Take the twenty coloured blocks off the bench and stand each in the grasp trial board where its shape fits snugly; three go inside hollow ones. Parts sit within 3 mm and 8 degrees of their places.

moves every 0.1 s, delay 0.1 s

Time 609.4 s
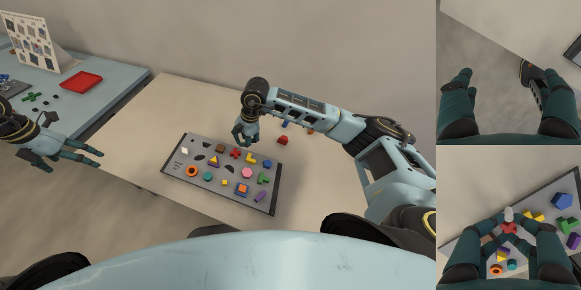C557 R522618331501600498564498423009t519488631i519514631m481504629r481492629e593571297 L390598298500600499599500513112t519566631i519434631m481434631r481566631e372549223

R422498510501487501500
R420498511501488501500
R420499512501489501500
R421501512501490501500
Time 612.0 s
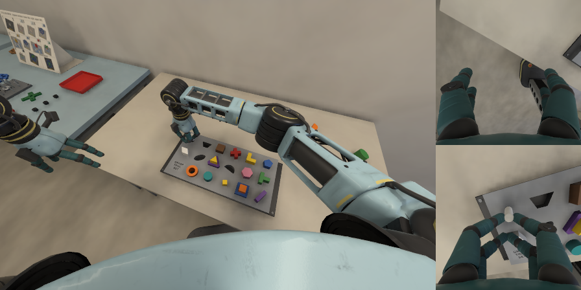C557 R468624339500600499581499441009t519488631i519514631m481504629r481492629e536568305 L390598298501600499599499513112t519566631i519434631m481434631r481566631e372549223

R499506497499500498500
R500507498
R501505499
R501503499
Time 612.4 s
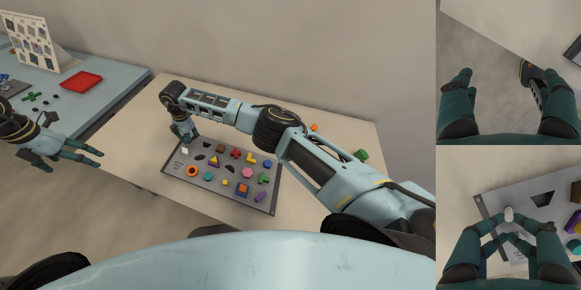C557 R467626339502600498581497441009t519488631i519514631m481504629r481492629e534568304 L390598298501600499599499513112t519566631i519434631m481434631r481566631e372549223

hold
hold
hold
R501504499
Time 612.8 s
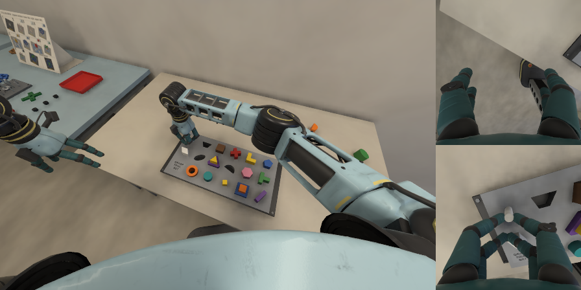C557 R467627339502600498581497441009t519488631i519514631m481504629r481492629e534569303 L390598298501600499599499513112t519566631i519434631m481434631r481566631e372549223

R502508499
R502510499
R502508499
R502505499
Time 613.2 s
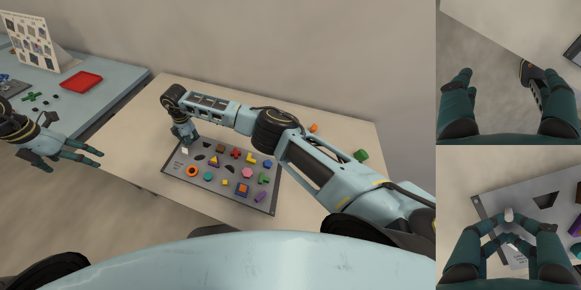C557 R467629339502600498581497441009t519488631i519514631m481504629r481492629e534570303 L390598298501600499599499513112t519566631i519434631m481434631r481566631e372549223

hold
hold
R501500500t500508497i500486494m500492496r500507497
Rt500503499i500495498m500497499r500502499
Rt500499500i500501500m500501500r500499500
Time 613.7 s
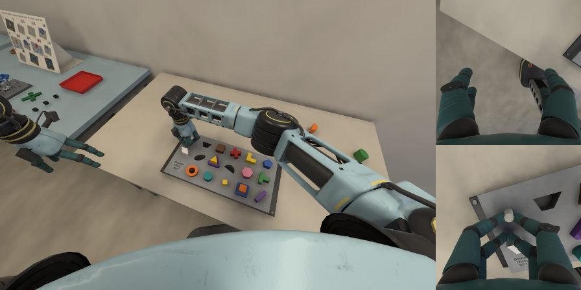C557 R467630339503600498581497441009t519488631i519514631m481504629r481492629e533570303 L390598298501600499599499513112t519566631i519434631m481434631r481566631e372549224

R502497499t500497500i500503500m500503500r500497500
R505489500t500495500i500505500m500505500r500495500
R511479502t500489500i500510499m500515501r500490501
R528471505t500491500i500507500m500515502r500490502
R546470507501500501500t500494500i500504500r500491502
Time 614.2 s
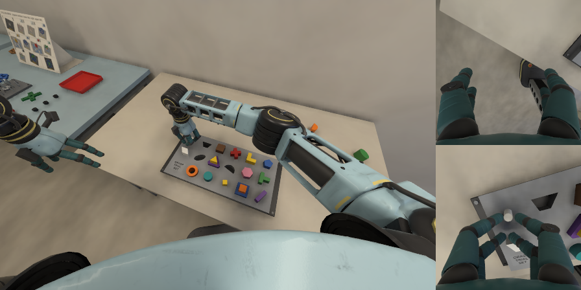C557 R468627339502600498581497441020t519483631i519519632m481509629r481487629e535569304 L391598298501600499599499513112t519566631i519434631m481434631r481566631e372549223

R564478509t500499500m500507501
R576488510500499502500
R583495509i500499500
R585496509r500499500
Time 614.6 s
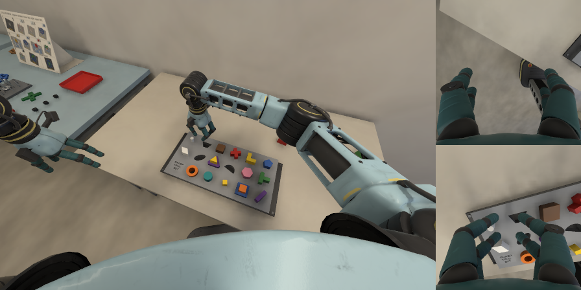C557 R486620342501600500581499442030t519477631i519523631m481521631r481479631e554568308 L391598298501600499599499513112t519566631i519434631m481434631r481566631e372549223

R585497509
R584498509
R583499511499499499500
R583500512
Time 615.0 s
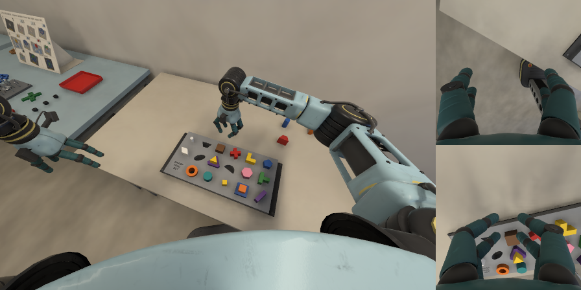C557 R513619346500600500582500442029t519478631i519523631m481522631r481478631e578568305 L390598298501600499599499513112t519566631i519434631m481434631r481566631e372549223

R583500513
R582501512
R580500512
R579501512500499499500
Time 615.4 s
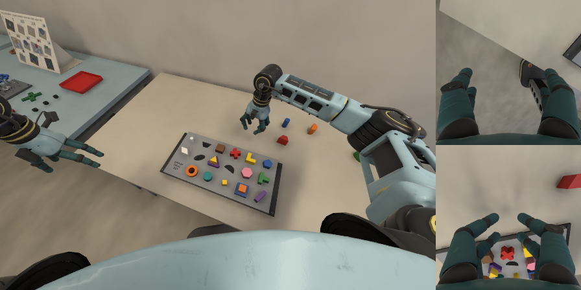C557 R540619350500600499582499443029t519478631i519522631m481522631r481478631e595566297 L390598298501600499599499513112t519566631i519434631m481434631r481566631e372549223

R579501512
R581501512
R582500512
R584500512
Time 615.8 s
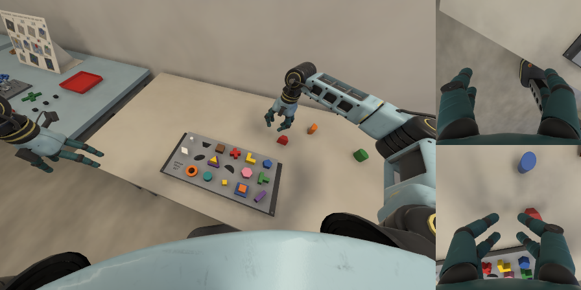C557 R566619355500600499583499444029t519478631i519522631m481522631r481478631e605563289 L390598298501600499599499513112t519566631i519434631m481434631r481566631e372549223

R585499511501499500500
R583500510
R575503509
R563507508
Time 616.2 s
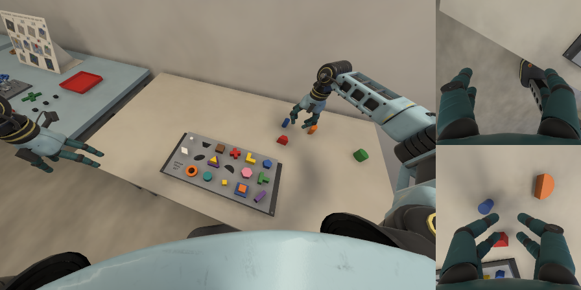C557 R594620359499600499583500444029t519478631i519522631m481522631r481478631e610561285 L390598298501600499599499513112t519566631i519434631m481434631r481566631e372549223

R546512506
R531515504
R517513502
R508509500
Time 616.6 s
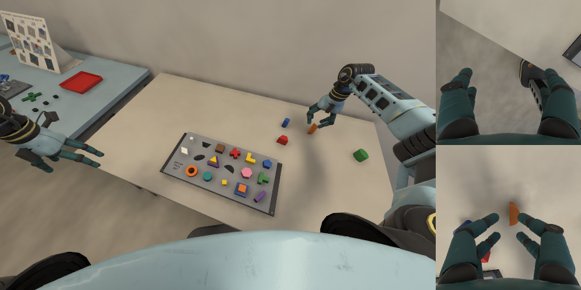C557 R612623362499600499583500444029t519478631i519522631m481522631r481478631e609562286 L390598298501600499599500513112t519566631i519434631m481434631r481566631e371549223

R503505500
R501502499500500499500
hold
hold
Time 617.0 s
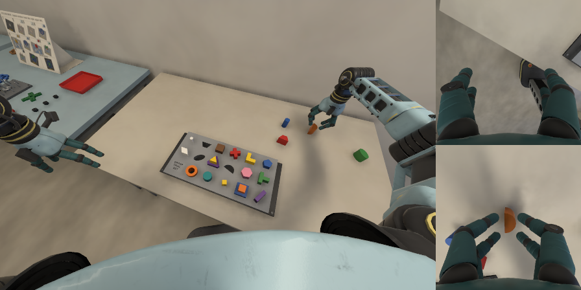C557 R614626362500600499583500444029t519478631i519522631m481522631r481478631e608562286 L390598298501600499599500513112t519566631i519434631m481434631r481566631e371549223

hold
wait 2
R498499499
hold
hold
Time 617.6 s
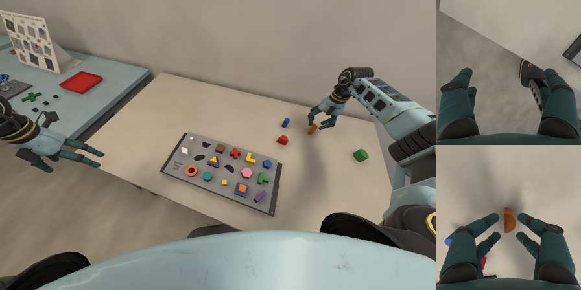C557 R614626362500600499583499444029t519478631i519522631m481522631r481478631e608562286 L390598298501600499599500513112t519566631i519434631m481434631r481566631e371549223

hold
hold
R499502497
R498505496
R499510496500501500500
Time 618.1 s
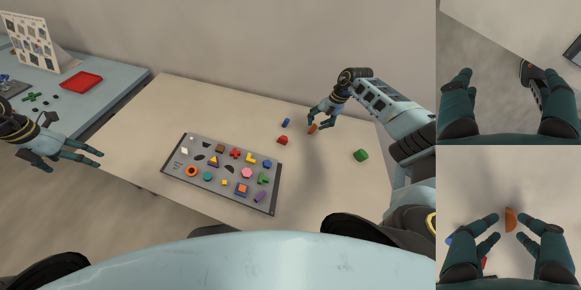C557 R614626362500600499583499444029t519478631i519522631m481522631r481478631e608562286 L390598298501600499599500513112t519566631i519434631m481434631r481566631e372549223

R499513496
R500514497
R500511498
R500507499
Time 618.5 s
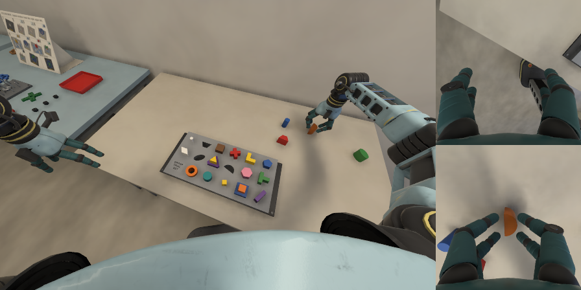C557 R613630361500600499583499444029t519478631i519522631m481522631r481478631e608564286 L390598298501600499599500513112t519566631i519434631m481434631r481566631e371549223

R500503499
hold
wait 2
Rt500512500i500488500m500488500r500512500
hold
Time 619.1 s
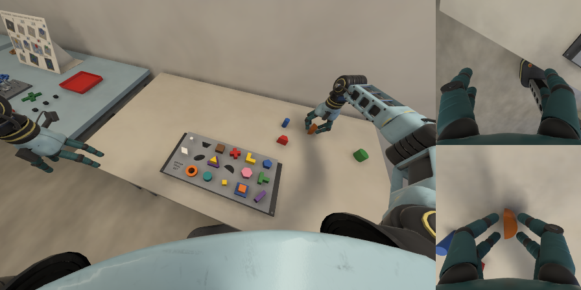C557 R613632361500600499583499444029t519478631i519522631m481522631r481478631e608564286 L390598298501600499599500513112t519566631i519434631m481434631r481566631e372549223

Rt500505500i500496499m500496500r500504500
Rt500503498i500492497m500493497r500507497
Rt500507496i500486493m500488494r500512494
Rt500510495i500482492m500484493r500516493
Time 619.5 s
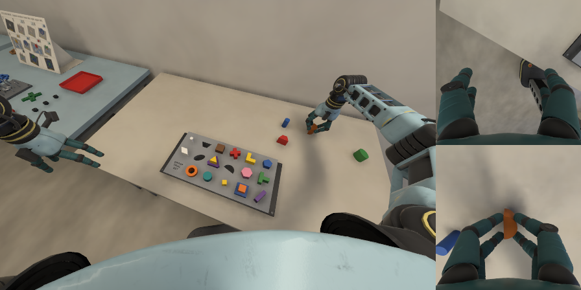C557 R613632361500600499583499444015t519485631i519516631m481515631r481485631e608564286 L390598298501600499599500513112t519566631i519434631m481434631r481566631e372549223

Ri500484493m500486494
Rt500509497
R500493498
R500483498
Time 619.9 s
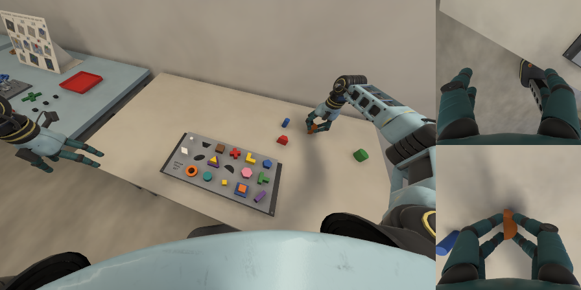C557 R613632361500600499583499444011t519487630i519514630m481513630r481486630e608564286 L390598298501600499599500513112t519566631i519434631m481434631r481566631e371549223

R492471494500498500500
R478462487500495500500
R461463478500489500500
R445473471500483500500
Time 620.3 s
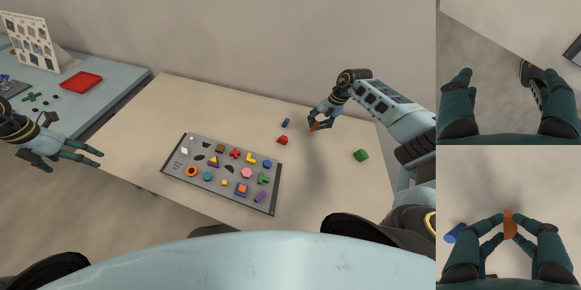C557 R609622359501600499584499446011t519487630i519514630m481513630r481486630e612561281 L390598298501600499599500513112t519566631i519434631m481434631r481566631e371549223

R435486466499477500500
R430494465499473501500
R428498464499470501500
R424499464499467501500
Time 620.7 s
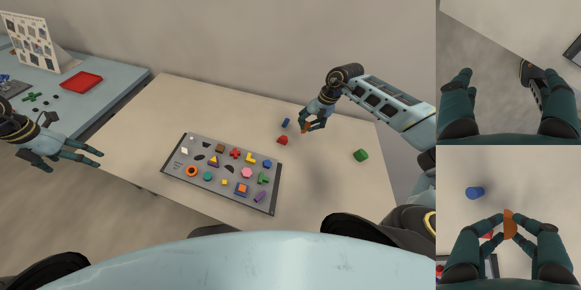C557 R592617350502600500594498466011t519487630i519514630m481513630r481487630e615559277 L390598298501600499599500513112t519566631i519434631m481434631r481566631e371549224

R423501462499465501500
R422502461499464501500
R424502460499463501500
R426501460499463501500
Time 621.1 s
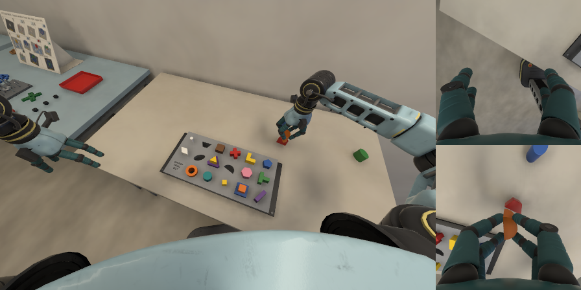C557 R567618339502600501600498504011t519487630i519514630m481513630r481487630e614561279 L390598298501600499599500513112t519566631i519434631m481434631r481566631e372549224

R427500460499464501500e477510526
R427500460499465501500
R428500460499467501500
R429500461499469501500
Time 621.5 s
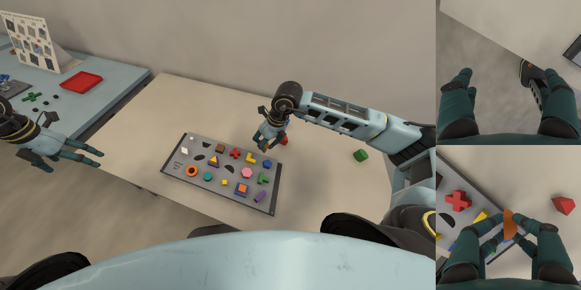C557 R542618326502600501590498544011t519487630i519514630m481513630r481487630e608565286 L390598298501600499599500513112t519566631i519434631m481434631r481566631e372549224

R434502463499474501500
R441506466500479501500
R453511472500485501500
R467515480500491501500
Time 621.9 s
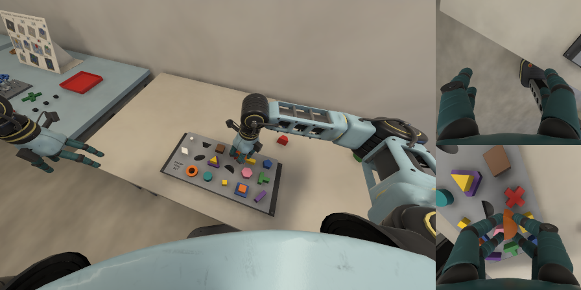C557 R518620313502600501570498571011t519487630i519514630m481513630r481487630e591571298 L390598298501600499599500513112t519566631i519434631m481434631r481566631e372549224

R481515488500495501500
R492511494
R498507497
hold
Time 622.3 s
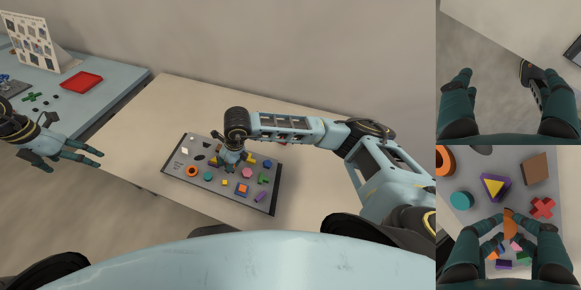C557 R511624309501600501566499576011t519487630i519514630m481513630r481487630e587573300 L390598298501600499599499513112t519566631i519434631m481434631r481566631e372549224

hold
hold
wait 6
R502500499
R503500499
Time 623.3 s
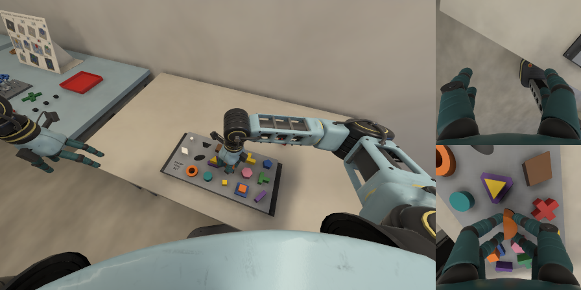C557 R511625309501600501565499576011t519487630i519514630m481513630r481487630e587574299 L390598298501600499599499513112t519566631i519434631m481434631r481566631e372549224

hold
hold
hold
R501502499
R502504499
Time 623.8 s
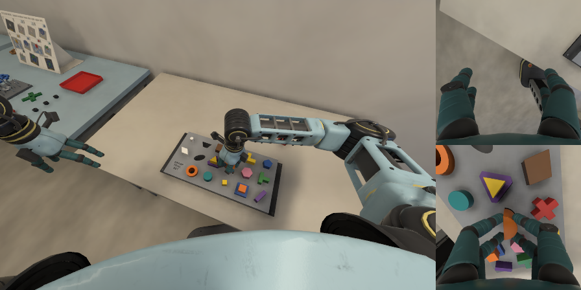C557 R511625309501600501565499576011t519487630i519514630m481513630r481487630e587574299 L390598298501600499599499513112t519566631i519434631m481434631r481566631e372549224

R502507499
R502508499
R501506499
hold
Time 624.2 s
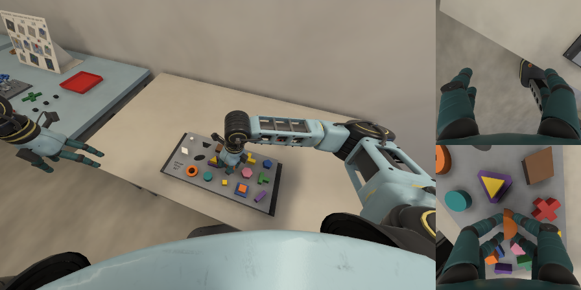C557 R511627309501600501565499576011t519487630i519514630m481513630r481487630e587575299 L390598298501600499599499513112t519566631i519434631m481434631r481566631e372549224

hold
R501500499
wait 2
R501503499
R501507499
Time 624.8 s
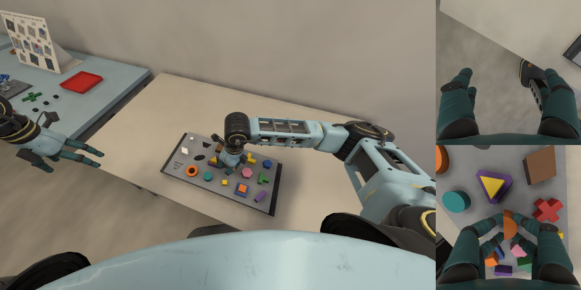C557 R511628309501600501565499576011t519487630i519514630m481513630r481487630e587575299 L390598298501600499599499513112t519566631i519434631m481434631r481566631e372549224

R501509499
R501508499
R501505499
hold
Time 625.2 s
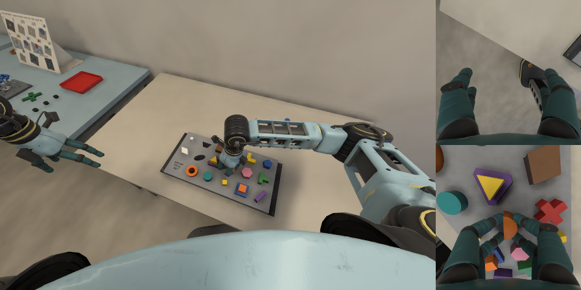C557 R511631309501600501565499576011t519487630i519514630m481513630r481487630e587576298 L390598298501600499599499513112t519566631i519434631m481434631r481566631e372549224

hold
R501500500t500507497i500488496m500490496r500511496
Rt500502499i500496499m500497499r500504499
R501499500t500499500i500501500m500501500r500499500
R501498499t500497500i500503500m500503500r500497500
R501498499t500495500i500505500m500505500r500495500
R501496499t500492500i500508500m500509500r500492500
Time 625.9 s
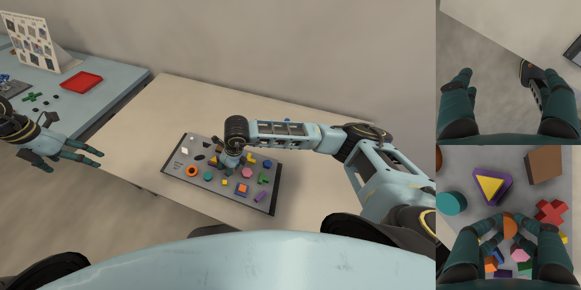C557 R511631309501600501565499576015t519485630i519516631m481515630r481485631e587576298 L390598298501600499599499513112t519566631i519434631m481434631r481566631e372549224

R504488500
R510479500500501500500i500504500
R526473501500503500500
R544473502500505500500
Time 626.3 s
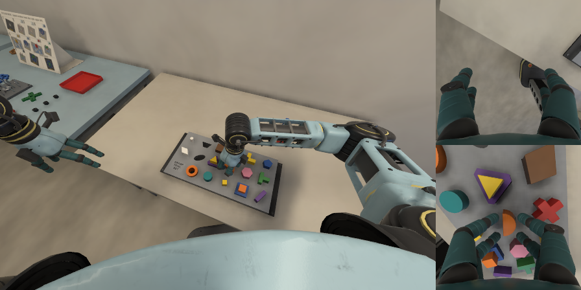C557 R512627309501600501566499576030t519477630i519523631m481522630r481478631e588574298 L390598298501600499599499513112t519566631i519434631m481434631r481566631e372549224

R561481506500507500500
R572491508499509499500
R580500510499511499500
R583503511499512499500
